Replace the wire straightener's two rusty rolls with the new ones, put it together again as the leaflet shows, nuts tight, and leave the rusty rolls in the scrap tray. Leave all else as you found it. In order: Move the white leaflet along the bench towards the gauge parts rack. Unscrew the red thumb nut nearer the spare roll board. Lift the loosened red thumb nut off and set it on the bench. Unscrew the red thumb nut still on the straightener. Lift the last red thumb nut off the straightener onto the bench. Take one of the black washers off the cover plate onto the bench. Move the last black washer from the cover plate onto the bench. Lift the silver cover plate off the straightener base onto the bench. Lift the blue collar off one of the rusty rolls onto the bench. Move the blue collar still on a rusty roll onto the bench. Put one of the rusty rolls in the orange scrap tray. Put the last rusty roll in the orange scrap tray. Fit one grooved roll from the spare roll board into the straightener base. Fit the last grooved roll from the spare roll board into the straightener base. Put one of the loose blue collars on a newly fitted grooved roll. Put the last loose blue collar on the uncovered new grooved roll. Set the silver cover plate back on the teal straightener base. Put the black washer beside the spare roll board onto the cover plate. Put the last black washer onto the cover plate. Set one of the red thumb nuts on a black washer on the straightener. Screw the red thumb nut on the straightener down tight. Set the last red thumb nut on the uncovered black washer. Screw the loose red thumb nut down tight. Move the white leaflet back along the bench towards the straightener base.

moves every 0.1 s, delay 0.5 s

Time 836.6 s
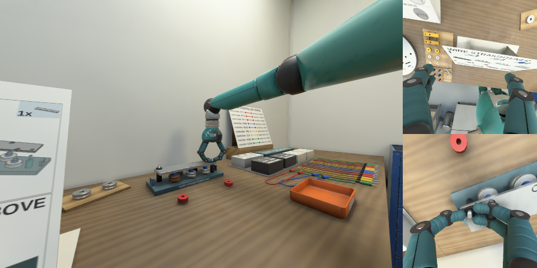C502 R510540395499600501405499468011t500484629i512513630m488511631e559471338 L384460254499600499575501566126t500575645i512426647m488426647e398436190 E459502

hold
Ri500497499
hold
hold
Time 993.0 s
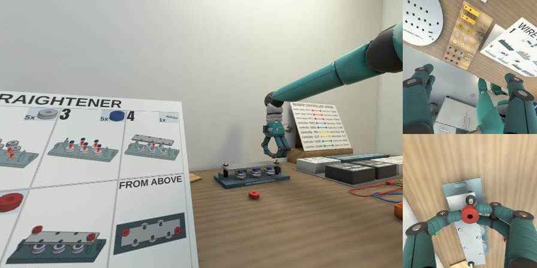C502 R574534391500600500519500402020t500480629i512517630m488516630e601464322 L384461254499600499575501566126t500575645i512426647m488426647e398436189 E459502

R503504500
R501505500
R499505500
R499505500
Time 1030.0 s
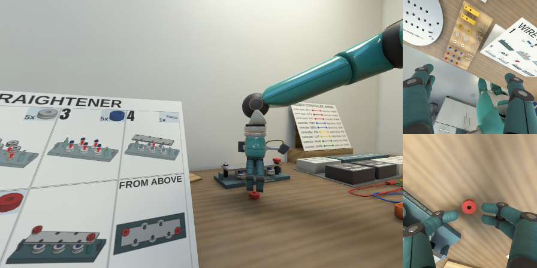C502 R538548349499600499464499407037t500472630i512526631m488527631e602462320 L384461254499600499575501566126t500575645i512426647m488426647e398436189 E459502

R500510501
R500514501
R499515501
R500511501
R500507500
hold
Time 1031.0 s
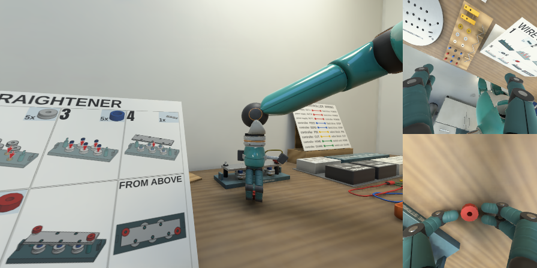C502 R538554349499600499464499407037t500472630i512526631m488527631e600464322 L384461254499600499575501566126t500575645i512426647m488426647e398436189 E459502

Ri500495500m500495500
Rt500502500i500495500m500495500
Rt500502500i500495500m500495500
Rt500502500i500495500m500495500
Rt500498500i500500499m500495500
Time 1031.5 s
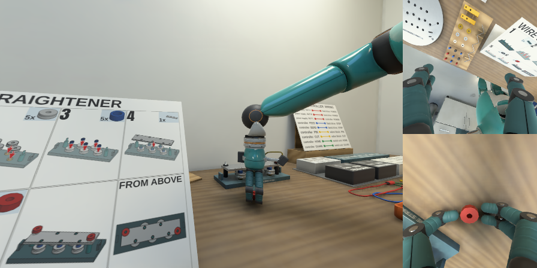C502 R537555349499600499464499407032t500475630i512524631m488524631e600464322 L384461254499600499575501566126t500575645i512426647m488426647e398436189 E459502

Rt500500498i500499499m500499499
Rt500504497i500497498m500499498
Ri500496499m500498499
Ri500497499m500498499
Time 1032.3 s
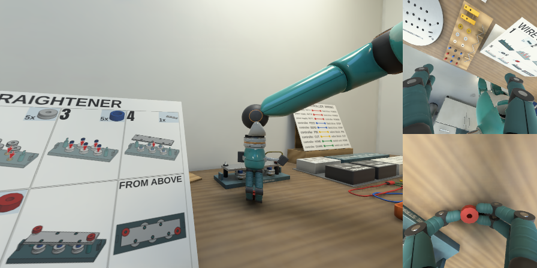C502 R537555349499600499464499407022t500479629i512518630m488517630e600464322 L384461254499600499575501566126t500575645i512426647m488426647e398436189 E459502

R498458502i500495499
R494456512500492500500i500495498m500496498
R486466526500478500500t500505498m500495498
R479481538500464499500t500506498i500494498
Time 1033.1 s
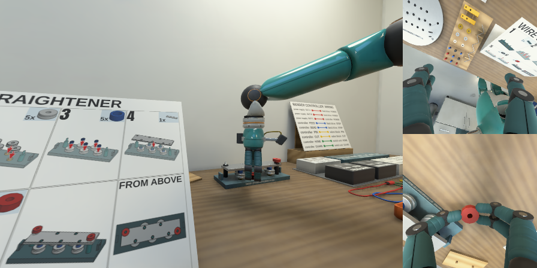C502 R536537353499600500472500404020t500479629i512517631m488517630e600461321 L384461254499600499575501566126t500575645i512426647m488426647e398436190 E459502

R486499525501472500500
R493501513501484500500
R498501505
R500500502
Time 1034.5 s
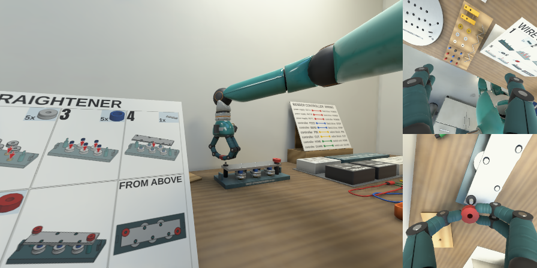C502 R520534380500600499568500426020t500480629i512516630m488516630e578467334 L384461254499600499575501566126t500575645i512426647m488426647e398436189 E459502

R502504501
R502504500
R501504500
R500505500
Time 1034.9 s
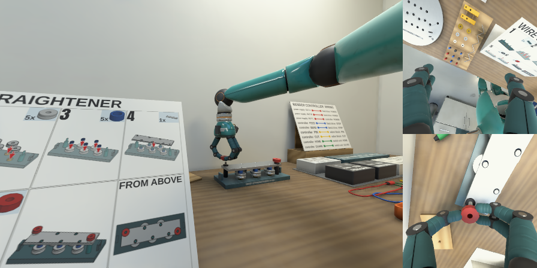C502 R522535381500600499568499426020t500480629i512516630m488516630e579468334 L384461254499600499575501566126t500575645i512426647m488426647e398436189 E459502

R500505500
R500503500
hold
hold
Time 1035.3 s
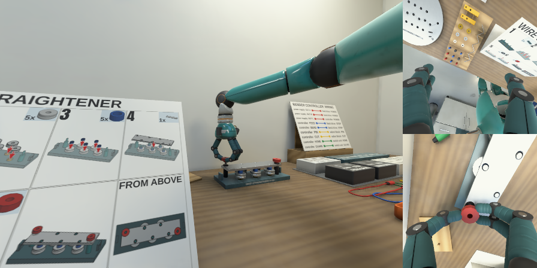C502 R523536382500600500568500426020t500480629i512516630m488516630e579468334 L384461254499600499575501566126t500575645i512426647m488426647e398436189 E459502

hold
R500501500500502500500i500493496m500494497
R500501500500508500500t500507497i500492496
R499501500500526500500m500494498
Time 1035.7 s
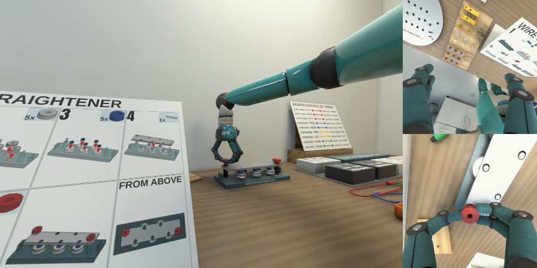C502 R523538382500600500568500426019t500480629i512517630m488516630e579469334 L384461254499600499575501566126t500575645i512426647m488426647e398436189 E459502

R499501500500544500500
R499501500501554500500e500496499
R499501500501559500500
R499501500501560500500
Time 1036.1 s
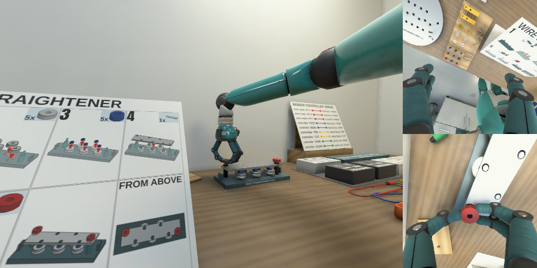C502 R523538382500600499564499423019t500480629i512516630m488516630e579469334 L384461254499600499575501566126t500575645i512426647m488426647e398436189 E459502

R499501500500560500500
R499501500500561500500e498496500
R499501500501561500500
R499501500501561500500
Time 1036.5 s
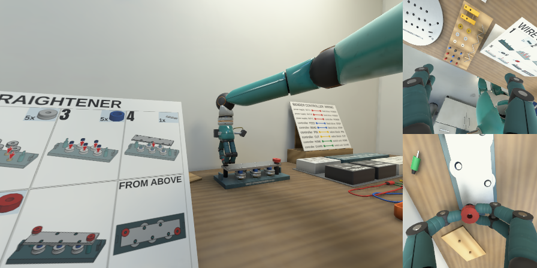C502 R523538382500600500483500401019t500480629i512516630m488516630e579468334 L384461254499600499575501566126t500575645i512426647m488426647e398436189 E459502

R499501500501560500500
R499501500500560500500e498497500
R500501500501561501500
R500501500501561500500
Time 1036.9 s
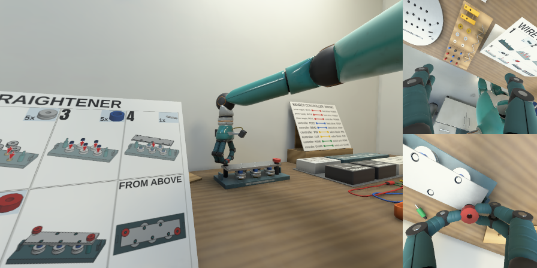C502 R522538382500600500419500442019t500479629i512516629m488515630e578467333 L384461254499600499575501566126t500575645i512426647m488426647e398436189 E459502

R500501500500560500500
R500501500500560500500e498495499
R500501500501561500500
R500501500501561500500
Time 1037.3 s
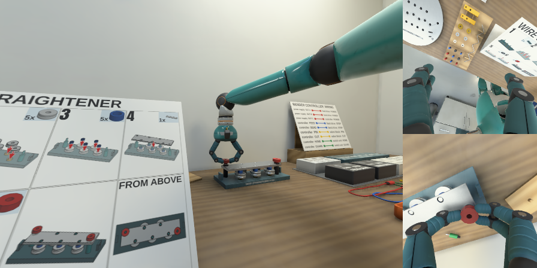C502 R522538382500600501404499527019t500479629i512515629m488515630e578466333 L384461254499600499575501566126t500575645i512426647m488426647e398436190 E459502

R500501500501561500500
R500501500501560500500
R500501500501560500500e498496500
R500501500501561500500
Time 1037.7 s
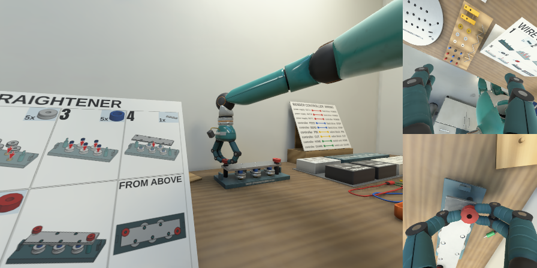C502 R523538382500600501462500592019t500479629i512515629m488515630e578465333 L384461254499600499575501566126t500575645i512426647m488426647e399436189 E459502

R500501500501561500500
R500501500501560501500
R499501499500560501500e499496499
R499501499500561500500
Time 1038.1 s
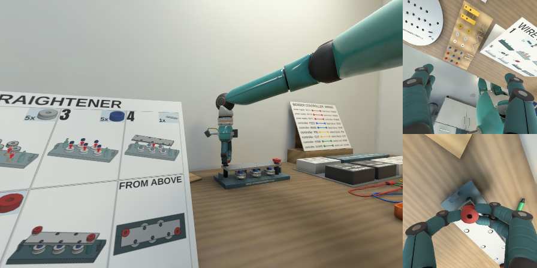C502 R523538382501600500548499588019t500479629i512516629m488515630e577464333 L384461254499600499575501566126t500575645i512426647m488426647e398436190 E459502

R499501500500557499500
R499501500501535500500
R499501500501513500500
hold
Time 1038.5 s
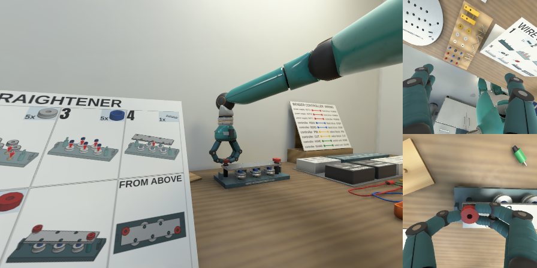C502 R523538382500600499600500506019t500479629i512516630m488515630e577463333 L384461254499600499575501566126t500575645i512426647m488426647e398436189 E459502

hold
hold
R499501500500496500500t500505498i500495498m500496498
R499501500500491500500t500502500i500498500m500499500
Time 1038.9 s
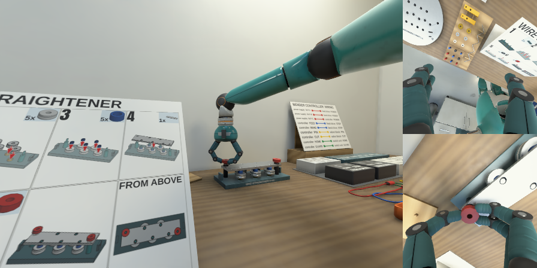C502 R523538382500600500593500463019t500479629i512516630m488515630e577463333 L384461254499600499575501566126t500575645i512426647m488426647e398436189 E459502

R500501500499476500500t500499500i500501500m500501500
R500501500499460500500t500497500i500502500m500502500e498500501
R499501500500448500500t500496500i500503500m500503500
R499500501500442500500t500496500i500503500m500504500
R500500501500440500500t500499500i500502500
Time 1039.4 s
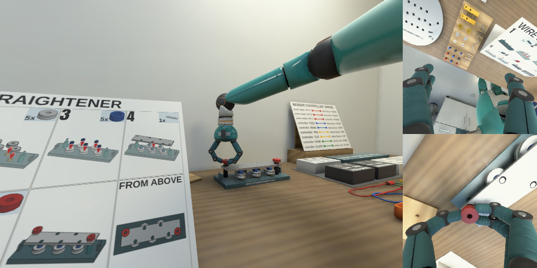C502 R523538382500600500594500466019t500479629i512516630m488516630e577463333 L384461254499600499575501566126t500575645i512426647m488426647e398436189 E459502

R500500501499440500500m500502500e500501500
R500500500499440500500i500502500m500503500
R500500499500439500500
R500501499500439500500
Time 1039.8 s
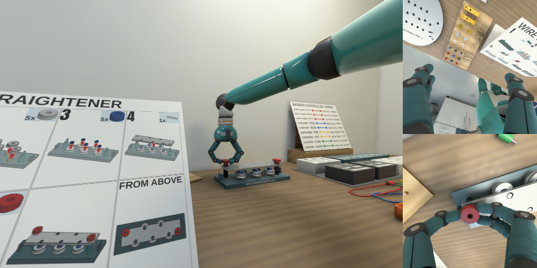C502 R523538382500600500593500537027t500475629i512520630m488519630e577464333 L384461254499600499575501566126t500575645i512426647m488426647e398436189 E459502

R500500500499440500500i500501500e501501500
R500500501499440499500
R501500501500440500500
R500499500500440500500
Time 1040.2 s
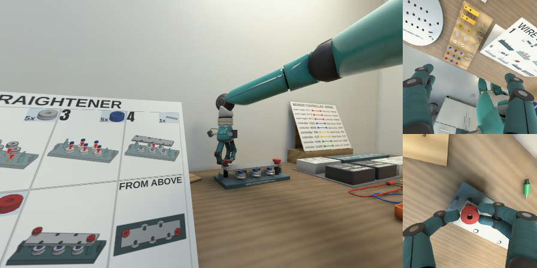C502 R522539382500600500540500592029t500475629i512522630m488522630e578465333 L384461254499600499575501566126t500575645i512426647m488426647e399436189 E459502

R501500500499440500500e500500500
R500501500499439500500
R499500500500439500500
R500501500500440500500
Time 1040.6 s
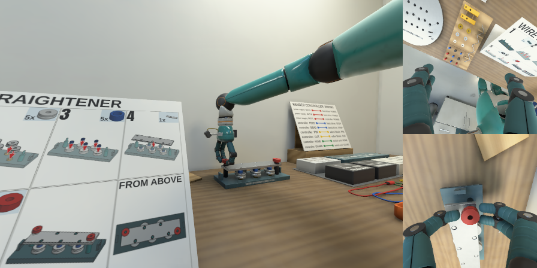C502 R522538382500600500453500588030t500475629i512523630m488523630e578466333 L384461254499600499575501566126t500575645i512426647m488426647e398436189 E459502

R501500500499440500500e500501500
R501500501499439499500
R499500500500439500500
R499501500500440500500
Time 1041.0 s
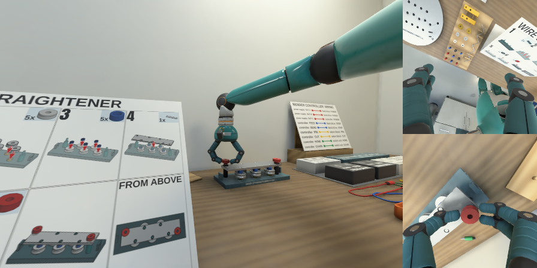C502 R523538382499600500402499518030t500475629i512523630m488523630e579467333 L384461254499600499575501566126t500575645i512426647m488426647e398436189 E459502

R500500500500440500500e499500501
R500500500499440499500
R500500500499439500500
R500500500500439500500
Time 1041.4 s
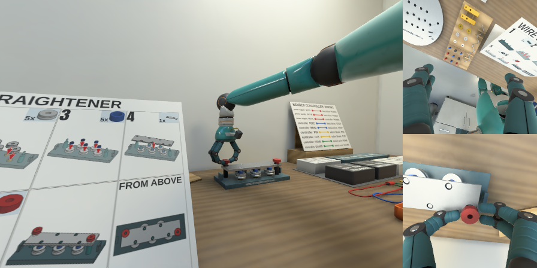C502 R523539382499600500425499434030t500475629i512523630m488523630e579468333 L384461254499600499575501566126t500575645i512426647m488426647e399436189 E459502

R500500500500444500500e500500500
R500500500500465500500
R499500500500487500500
hold
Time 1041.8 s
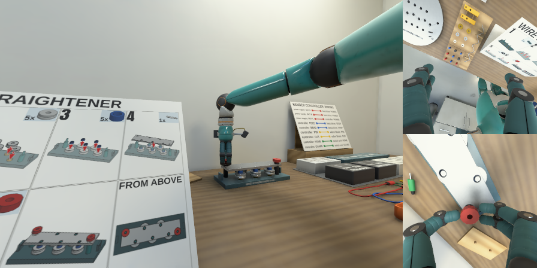C502 R522538382500600499504499400030t500475629i512523630m488523630e579469334 L384461254499600499575501566126t500575645i512426647m488426647e398436189 E459502

R500500500
hold
Rt500506500i500495500m500495500
R500500500500501500500
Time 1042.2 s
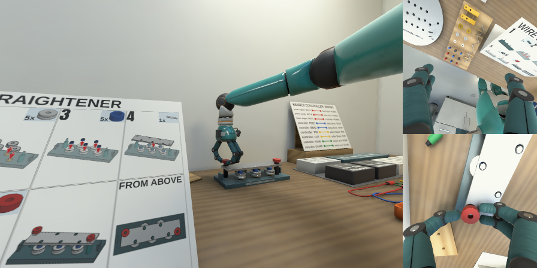C502 R523538382500600500564500423030t500475629i512523630m488523630e579469334 L384461254499600499575501566126t500575645i512426647m488426647e399436189 E459502

R500500500500503500500i500495500m500495500
R500500500500505500500t500499500i500499500m500500499
R500500500500510500500t500502498i500497499m500498499
R500500500500525500500t500505496i500495497m500496498
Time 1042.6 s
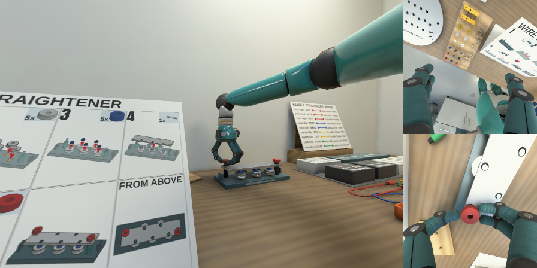C502 R523539382500600500564500423028t500477629i512522630m488522630e579469334 L384461254499600499575501566126t500575645i512426647m488426647e398436189 E459502

R500500500500541500500t500507496
R500500500500552500500i500494498m500496499e500497499
R500500499501557500500t500505498i500495498m500497499
R500500499501560500500
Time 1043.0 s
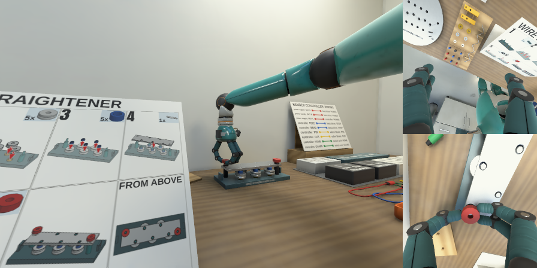C502 R523538382500600500554500416022t500479629i512519631m488518630e579469334 L384461254499600499575501566126t500575645i512426647m488426647e398436189 E459502

R500500499501561500500t500506498i500494498m500496499
R500500499500561500500t500507497e500496499
R500500499500560500500
R500500499501560500500
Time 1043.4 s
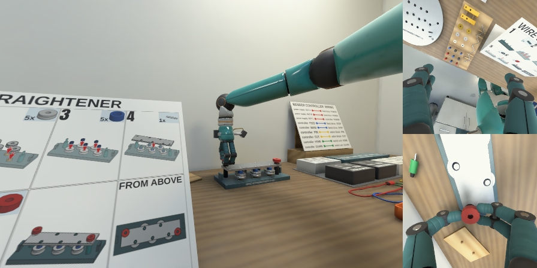C502 R523539382500600500490500401021t500480629i512518630m488517630e579468334 L384461254499600499575501566126t500575645i512426647m488426647e399436189 E459502

R499500499501560500500m500496498
R499500499501561500500e499497500
R499500499501561500500
R499500499501560500500
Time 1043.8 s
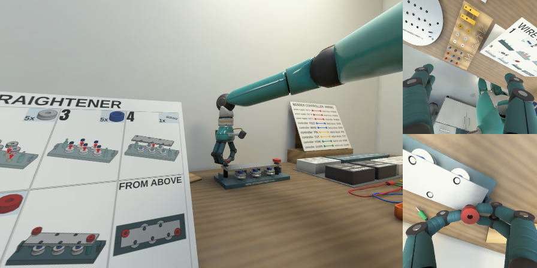C502 R523539382500600500416499446020t500480629i512518630m488517630e579467333 L384461254499600499575501566126t500575645i512426647m488426647e399436189 E459502

R499500500501560501500e499497500
R499500500501561501500
R499500500500561500500
R499500500500560500500e497496500
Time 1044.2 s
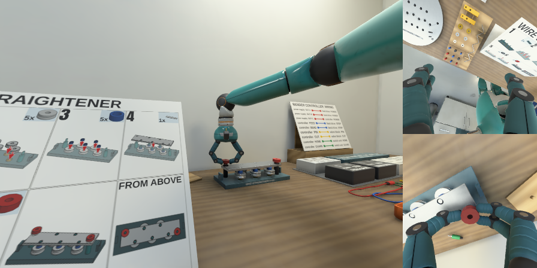C502 R523539382500600501405500532020t500480629i512518630m488516630e578466333 L384461255499600499575501566126t500575645i512426647m488426647e398436189 E459502

R499500500501560500500
R499500500501561500500
R499500500501561500500
R499500500501560500500e497496500
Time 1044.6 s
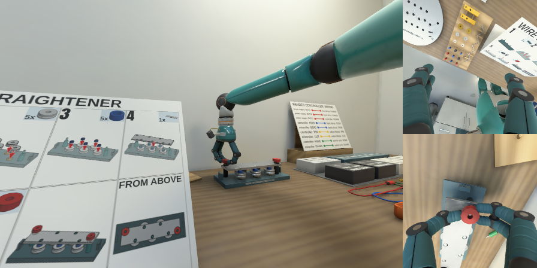C502 R523538382500600500466500594020t500480629i512518630m488517630e578466333 L384460254499600499575501566126t500575645i512426647m488426647e398436190 E459502

R499500500501560500500
R499500501500561500500
R500500501500561500500
R500500500501560500500e498496500
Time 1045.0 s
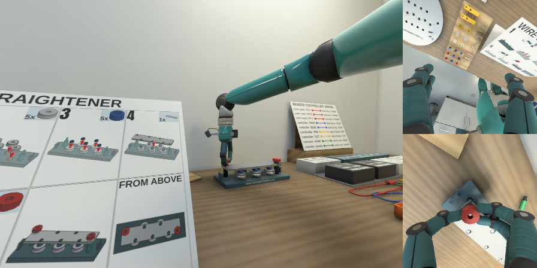C502 R523538382501600500553500585020t500480629i512518630m488517630e578465333 L384460254499600499575501566126t500575645i512426647m488426647e398436190 E459502

R500500500501554500500
R500500500500533500500
R500500500500512500500t500506498m500497499
Rt500504498i500495497
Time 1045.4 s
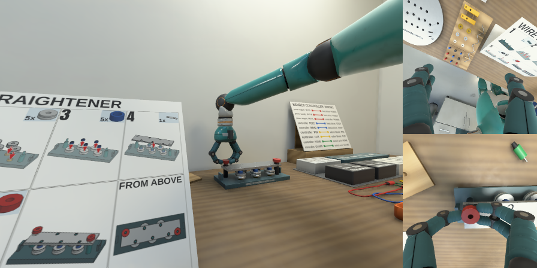C502 R522539382500600499599500512020t500480629i512518631m488517630e577464333 L384461254499600499575501566126t500575645i512426647m488426647e398436189 E459502

hold
hold
R500500500500497500500t500503499i500497499m500498499
R500500500500492500500t500501500i500499500m500499500
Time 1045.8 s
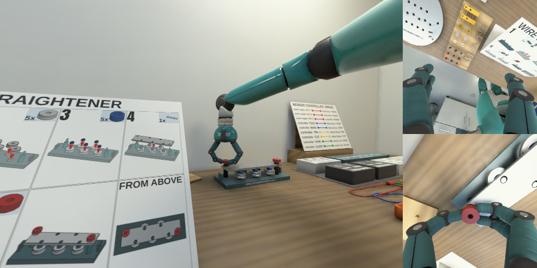C502 R522539382500600500592500461020t500480629i512518631m488517630e576463333 L384461254499600499575501566126t500575645i512426647m488426647e399436189 E459502

R500500500499476500500t500499500i500501500m500501500
R500500500499459500500t500498500i500502500m500502500
R500501500500448500500t500497500i500503500m500504500e500499500
R500500500500443500500t500497500
R500499500500440500500
